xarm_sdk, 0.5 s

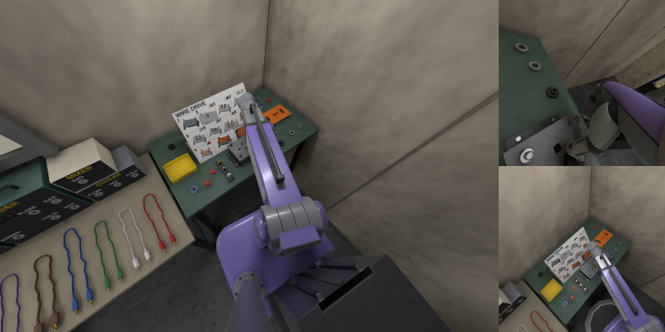R 510 -222 116, 0 1 -100, -78 -63 -1, 25, tips 16 17 106, 16 79 105, 7 35 83, -8 31 76, -18 32 67. Base. Camera 15 140 826, 45 -23 -86, -46 -89 0
arm.set_servo_cartesian([509.9, -222.2, 116.0, -179.6, 0.3, -50.9])
arm.set_gripper_position(226)
arm.move_thumb(16.4, 17.1, 106.5)
arm.move_index(16.2, 78.7, 104.9)
arm.move_middle(6.7, 35.0, 82.7)
arm.move_ring(-8.4, 30.6, 75.7)
arm.move_little(-18.2, 32.1, 66.9)
base.move(0.0, 0.0, 0.0)

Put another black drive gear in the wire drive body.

arm.set_servo_cartesian([492.9, -324.5, 37.4, -179.9, 0.0, -50.9])
arm.set_gripper_position(230)
arm.move_thumb(16.2, 16.5, 106.6)
arm.move_index(16.0, 78.8, 105.3)
arm.move_middle(6.1, 36.3, 86.4)
arm.move_ring(-8.5, 30.9, 78.1)
arm.move_little(-18.1, 32.3, 69.9)
base.move(0.1, 0.1, 0.0)
